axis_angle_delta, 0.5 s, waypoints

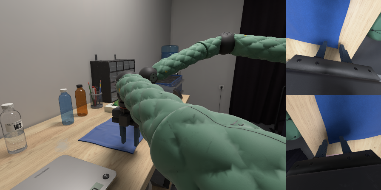R 906 -31 36, 0 -1 -100, 100 2 0, 40. L 899 167 37, 0 0 -100, -100 -2 0, 40. Camera 659 604 336, 38 -89 -25, -92 -39 -1

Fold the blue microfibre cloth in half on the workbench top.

right position: 0.0 -0.1 -2.0; rotation: 0.58 -0.26 0.77 0.7
left position: 0.0 -0.1 -2.1; rotation: -0.09 0.06 0.99 0.4
